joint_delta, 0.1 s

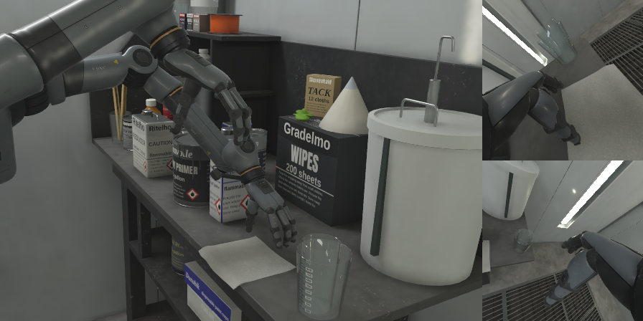R joints 96 37 -52 77 -117 96 -126, 596 38 401, 0 0 -100, 100 0 0, 96, tips 17 -13 122, 29 106 124, 6 107 125, -18 107 121. L joints 82 78 -125 80 1 19 93, 628 380 58, 5 0 -100, -85 53 -4, 96, tips 17 12 122, 29 -105 124, 6 -106 125, -18 -106 121. Torso joints 826. Camera 857 -715 598, -25 92 -30, 96 27 3

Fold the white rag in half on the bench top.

R499501500501500500500500 L527529480584494384559500t500501500i500499500m500499500r500499500
